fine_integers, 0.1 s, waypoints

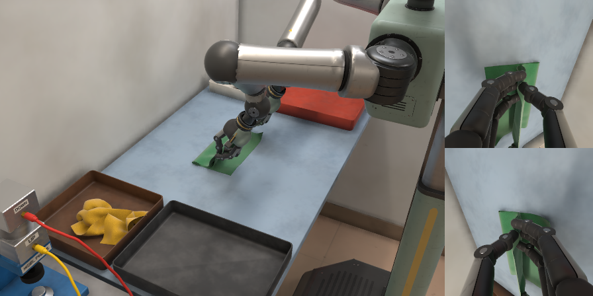R 533 -107 69, 51 0 -86, -86 0 -51, 1, tips 0 -9 145, 23 -4 144, 0 9 148, -23 0 146. L 534 129 70, 50 0 -86, 86 -1 50, 0, tips 0 8 145, 23 3 144, 0 -10 147, -23 -1 146. Base. Camera -46 1226 933, 39 -73 -56, -88 -47 0
53291,-10713,6875,-19170,19244,-5175,82,0,-931,14519,2303,-370,14419,0,922,14754,-2303,-15,14587,53426,12901,6986,19322,19188,5204,30,0,800,14467,2303,299,14439,0,-1000,14695,-2303,-138,14586,0,0,0

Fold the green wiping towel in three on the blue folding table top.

51680,-10660,5275,-18465,18533,-6129,0,0,321,13952,2303,-487,14406,0,-13,14442,-2303,-414,14391,51814,12955,5386,18619,18498,6113,0,0,-224,13982,2303,475,14352,0,-140,14373,-2303,209,14407,-13,-52,-14
